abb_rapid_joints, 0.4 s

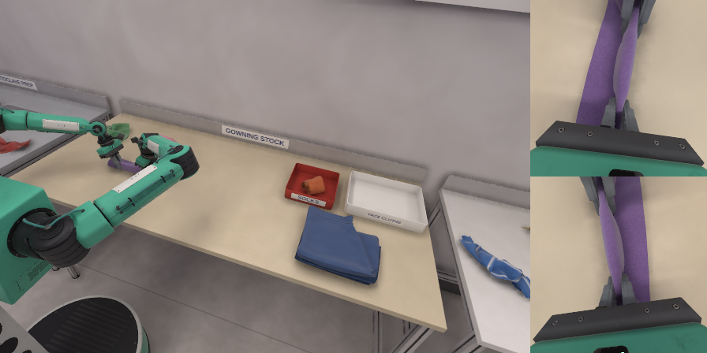R joints 99 24 -112 84 -64 57 -38, 650 -38 24, -3 36 -93, 100 -3 -5, 11. L joints 99 31 -110 85 -64 61 -47, 654 99 23, -5 -35 -93, -100 3 4, 11. Torso joints 529. Base. Camera -237 -860 901, 76 18 -62, 29 -96 7
T_ROB_R: MoveAbsJ [99.5,24.3,-111.8,83.9,-64.0,57.5,-37.6], vmax, fine, tool0;
T_ROB_R: g_MoveTo 11.3;
T_ROB_L: MoveAbsJ [98.5,31.0,-110.4,84.8,-64.1,61.0,-46.6], vmax, fine, tool0;
T_ROB_L: g_MoveTo 11.4;
Set_torso [529.2];
Set_base [0.0,0.0,0.0];

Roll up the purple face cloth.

T_ROB_R: MoveAbsJ [95.4,21.3,-108.1,73.0,-52.8,71.1,-43.6], vmax, fine, tool0;
T_ROB_R: g_MoveTo 7.9;
T_ROB_L: MoveAbsJ [95.3,26.7,-107.9,73.2,-53.4,75.3,-50.9], vmax, fine, tool0;
T_ROB_L: g_MoveTo 8.1;
Set_base [-0.1,0.1,0.0];
